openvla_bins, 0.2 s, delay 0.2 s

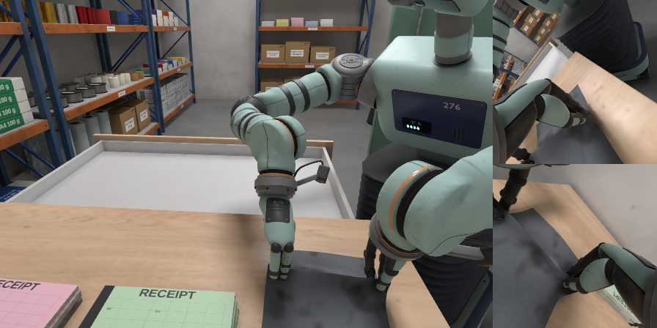R 52 164 461, 0 93 37, -11 37 -92, 0, tips 13 31 105, 17 42 105, 4 40 105. L 196 171 446, -1 93 36, -11 36 -93, 0, tips 11 -31 105, 17 -42 106, 3 -44 106. Camera 993, 0 -91 -41

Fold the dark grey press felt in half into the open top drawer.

128 102 117 117 128 129 1 128 126 129 128 128 128 128 128 128 128 103 116 110 127 129 0 128 129 129 128 127 129 128 128 128
